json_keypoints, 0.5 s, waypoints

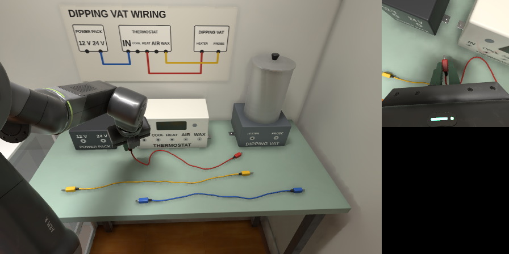R 450 148 89, 24 35 -91, 84 -55 0, 12. Camera 43 -270 593, 71 35 -61, 45 -89 2
{"arm": {"points": [421.4, 105.2, 197.4, 436.3, 156.4, 88.8, 463.0, 138.9, 88.9]}}

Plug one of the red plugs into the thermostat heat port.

{"arm": {"points": [447.2, 44.4, 187.6, 483.3, 82.1, 79.1, 495.0, 65.7, 79.2]}}
